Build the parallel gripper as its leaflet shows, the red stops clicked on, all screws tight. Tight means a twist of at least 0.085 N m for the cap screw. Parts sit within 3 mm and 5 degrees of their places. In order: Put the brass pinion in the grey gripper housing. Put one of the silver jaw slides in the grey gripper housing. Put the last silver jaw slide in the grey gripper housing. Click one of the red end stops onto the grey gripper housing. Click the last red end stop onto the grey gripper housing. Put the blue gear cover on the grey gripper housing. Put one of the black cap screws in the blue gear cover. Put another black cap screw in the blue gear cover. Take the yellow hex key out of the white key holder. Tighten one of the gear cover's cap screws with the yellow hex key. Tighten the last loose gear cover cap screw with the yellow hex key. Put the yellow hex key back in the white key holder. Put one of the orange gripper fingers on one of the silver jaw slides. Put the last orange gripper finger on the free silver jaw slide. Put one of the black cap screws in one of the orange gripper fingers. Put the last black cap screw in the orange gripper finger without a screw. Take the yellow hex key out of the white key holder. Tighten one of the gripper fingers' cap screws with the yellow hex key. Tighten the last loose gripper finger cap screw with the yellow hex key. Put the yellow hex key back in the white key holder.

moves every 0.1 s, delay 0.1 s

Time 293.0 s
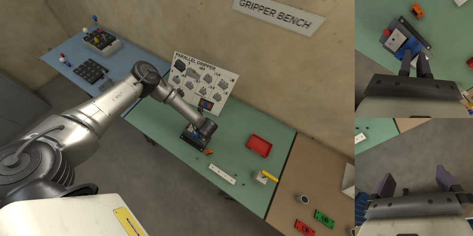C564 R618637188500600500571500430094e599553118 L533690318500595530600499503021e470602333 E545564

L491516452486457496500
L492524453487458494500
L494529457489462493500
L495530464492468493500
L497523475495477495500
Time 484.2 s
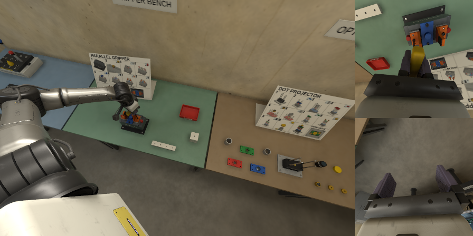C564 R620636193500600500571500430094e601552122 L439682349500600499420500560017e375602313 E545564

L500494501501496500500
L500494500500479500500e498506494
L501498500500460500500
L501501499500450500500
L501500500500449500500
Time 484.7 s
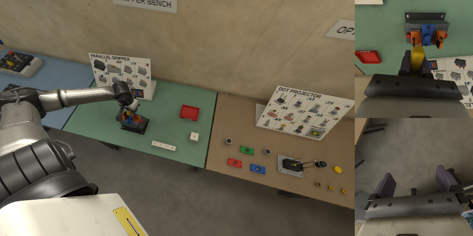C564 R620636193500600500571500430094e601552122 L439681350500600500409500542017e374605311 E545564

L500500501500450500500
L501500500500450500500
L501500500500449500500
L501500500500449500500
L501500500500449500500
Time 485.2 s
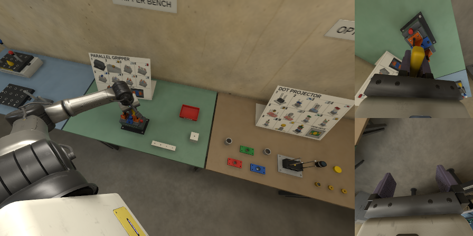C564 R620636193500600500571500430094e601552122 L440681350501600500417500444017e375617302 E545564

L501500501500449500500
L500500501500450501500
L500501501500453501500
L500503500500470500500
L500506500500493500500
